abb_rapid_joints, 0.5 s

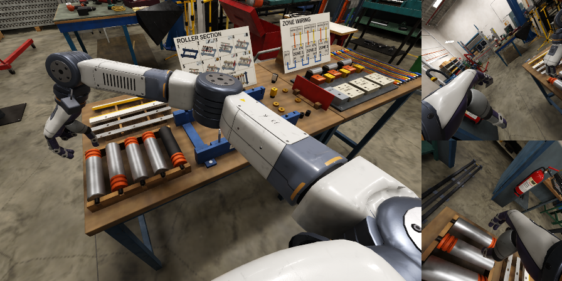R joints 88 -1 -79 55 99 -73 -34, 589 135 155, -1 -13 -99, 3 99 -13, 53, tips 15 13 124, 24 81 126, 7 81 125, -10 40 66, -22 39 60. L joints 94 98 -54 129 81 -69 35, 441 396 374, 42 0 -91, -91 0 -42, 96, tips 15 12 123, 21 -106 124, 4 -106 125, -13 -107 122, -28 -104 102. Torso joints 678. Base. Camera 122 -36 540, 61 -31 -72, -45 -89 0
T_ROB_R: MoveAbsJ [88.0,-1.5,-79.0,55.3,98.5,-73.0,-33.7], vmax, fine, tool0;
T_ROB_R: g_MoveTo 53.0;
T_ROB_R: Set_thumb [15.1,13.1,124.3];
T_ROB_R: Set_index [23.7,81.2,125.6];
T_ROB_R: Set_middle [6.5,80.8,125.5];
T_ROB_R: Set_ring [-10.0,40.1,65.9];
T_ROB_R: Set_little [-21.6,38.9,59.5];
T_ROB_L: MoveAbsJ [94.0,97.8,-54.4,128.7,81.1,-68.6,34.8], vmax, fine, tool0;
T_ROB_L: g_MoveTo 96.0;
T_ROB_L: Set_thumb [15.0,12.0,123.1];
T_ROB_L: Set_index [21.1,-105.7,124.2];
T_ROB_L: Set_middle [4.0,-106.2,125.3];
T_ROB_L: Set_ring [-12.6,-106.9,121.5];
T_ROB_L: Set_little [-28.2,-104.4,102.2];
Set_torso [677.9];
Set_base [0.0,0.0,0.0];

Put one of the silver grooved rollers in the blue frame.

T_ROB_R: MoveAbsJ [83.1,-7.3,-82.8,47.4,97.3,-68.1,-39.2], vmax, fine, tool0;
T_ROB_R: g_MoveTo 53.1;
T_ROB_R: Set_thumb [15.1,12.6,124.6];
T_ROB_R: Set_index [23.8,81.8,125.6];
T_ROB_R: Set_middle [6.6,80.4,125.5];
T_ROB_R: Set_ring [-10.0,40.2,66.0];
T_ROB_R: Set_little [-21.5,38.9,59.6];
T_ROB_L: MoveAbsJ [92.1,98.3,-52.9,128.7,81.3,-67.8,34.8], vmax, fine, tool0;
Set_torso [679.1];
Set_base [0.0,-0.2,0.0];
